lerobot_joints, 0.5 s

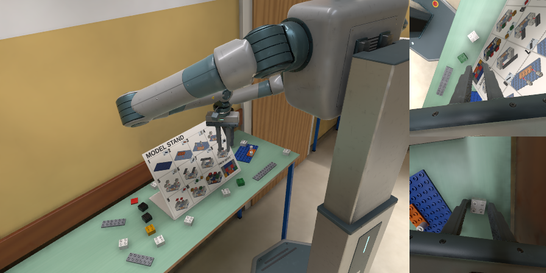R joints 50 2 -77 51 52 -73 141, 633 5 26, 0 0 -100, 100 -2 0, 45. L joints 59 48 -95 136 -125 86 -131, 366 200 207, 0 0 -100, 66 75 0, 23. Torso joints 916. Base. Camera -449 701 853, 76 -39 -52, -49 -87 -8
{"right_j1.pos": 50.4, "right_j2.pos": 2.0, "right_j3.pos": -77.2, "right_j4.pos": 50.7, "right_j5.pos": 52.0, "right_j6.pos": -73.0, "right_j7.pos": 141.0, "right_grip.pos": 36, "left_j1.pos": 58.8, "left_j2.pos": 47.6, "left_j3.pos": -94.7, "left_j4.pos": 135.9, "left_j5.pos": -124.7, "left_j6.pos": 86.4, "left_j7.pos": -131.0, "left_grip.pos": 18, "t1.pos": 916.1, "forward.pos": 0.0, "left.pos": 0.0, "turn_left.pos": 0.0}

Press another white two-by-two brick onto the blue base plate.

{"right_j1.pos": 50.1, "right_j2.pos": 1.4, "right_j3.pos": -77.0, "right_j4.pos": 49.1, "right_j5.pos": 51.9, "right_j6.pos": -72.2, "right_j7.pos": 140.4, "right_grip.pos": 36, "left_j1.pos": 58.8, "left_j2.pos": 47.6, "left_j3.pos": -94.6, "left_j4.pos": 135.9, "left_j5.pos": -124.7, "left_j6.pos": 86.4, "left_j7.pos": -131.0, "left_grip.pos": 18, "t1.pos": 916.1, "forward.pos": 0.1, "left.pos": -0.1, "turn_left.pos": 0.0}
